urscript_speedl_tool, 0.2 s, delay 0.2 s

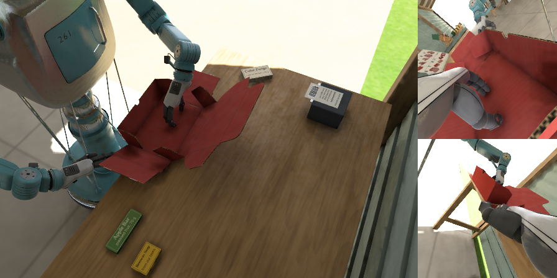R -359 940 522, 31 93 19, 80 -36 47, 49, tips 62 86 75, 27 143 97, 3 156 99. L -116 891 740, 6 100 -4, 42 1 91, 55, tips 15 -13 124, 20 -83 125, 4 -84 125. Base. Camera 1689, 0 81 58, 100 0 0

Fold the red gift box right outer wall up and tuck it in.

speedl(in_tool([-0.052, 0.040, -0.024, 0.03, 0.13, -0.36]), a=5) # right
rq_move(122) # right
set_thumb([0.000, 0.000, 0.000]) # right
set_index([0.000, 0.000, 0.000]) # right
set_middle([0.011, -0.001, 0.001]) # right
speedl(in_tool([0.000, 0.000, 0.000, 0.00, 0.00, 0.00]), a=5) # left
rq_move(103) # left
set_thumb([0.000, 0.000, 0.000]) # left
set_index([0.000, 0.000, 0.000]) # left
set_middle([0.000, 0.000, 0.000]) # left
set_base([0.000, 0.000, 0.00])
